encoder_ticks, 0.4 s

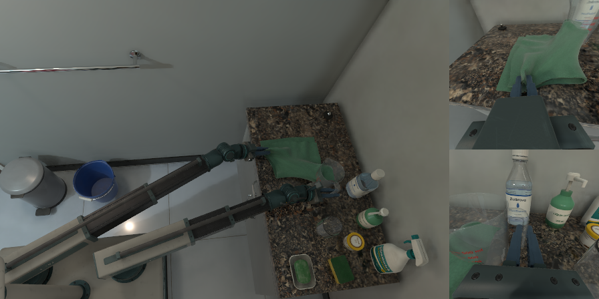R joints 75 137 132 -38 -22 -139, 228 -1045 935, 2 -96 -29, -100 -1 -2, 10. L joints -63 226 217 27 -31 -30, 468 -793 896, 17 -87 -46, -98 -20 1, 9. Torso joints 517. Camera -75 -442 2075, 43 -12 -90, -11 -99 7
2901,137,132,1613,1799,472,10,1326,226,217,2356,1695,1705,9,517

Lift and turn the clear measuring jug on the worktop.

2902,138,134,1587,1793,485,5,1333,224,215,2348,1692,1706,4,517
